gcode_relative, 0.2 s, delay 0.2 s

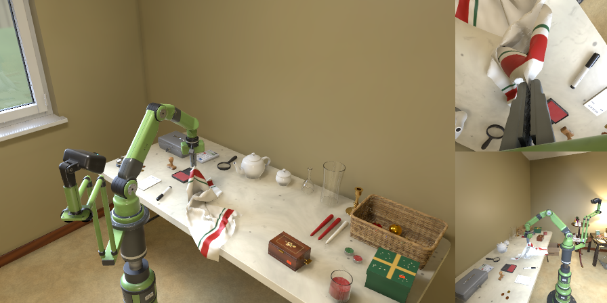R 255 379 210, 0 0 -100, -97 -24 -1, 3. Camera 363 -1301 1153, 3 89 -45, 100 -4 0

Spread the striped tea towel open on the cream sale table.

G91 G1 X0.4 Y-0.1 Z39.1 A0.2 B0.3 C8.4 S0.0
